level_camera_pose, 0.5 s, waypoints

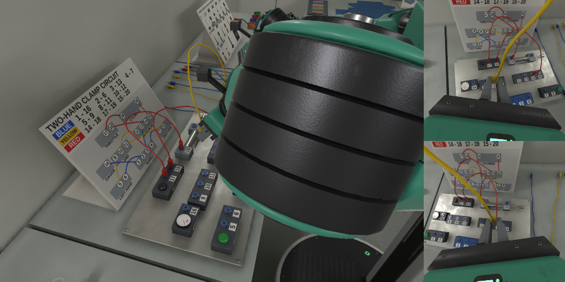R 49 429 773, -59 81 1, 2 0 100, 12. L -19 430 536, -48 81 35, 59 0 81, 12. Base. Camera 684, 0 65 76, 100 1 0
R512607443441581501502500600012 L495608384452581535559500581012 B500500500

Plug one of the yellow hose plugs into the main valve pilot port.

R514621439441581502503500600000 L492640388452581535559500580000
